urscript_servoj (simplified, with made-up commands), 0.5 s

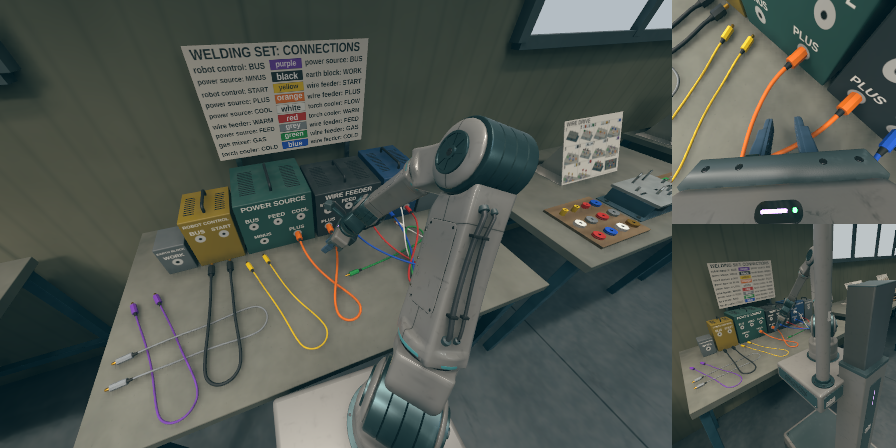R joints 46 31 38 121 32 23 -96, 542 -5 78, 33 44 -83, 81 -59 0, 29. Torso joints 513. Base. Camera 4 126 680, 71 -21 -67, -29 -96 0
servoj([0.7989, 0.5478, 0.6660, 2.1151, 0.5578, 0.3997, -1.6825])
rq_move(187)
set_torso([0.513])
set_base([0.000, 0.000, 0.0000])

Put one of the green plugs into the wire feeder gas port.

servoj([0.9331, 0.6265, 0.6877, 2.0344, 0.3580, 0.6947, -1.9604])
set_base([0.000, 0.000, -0.0001])
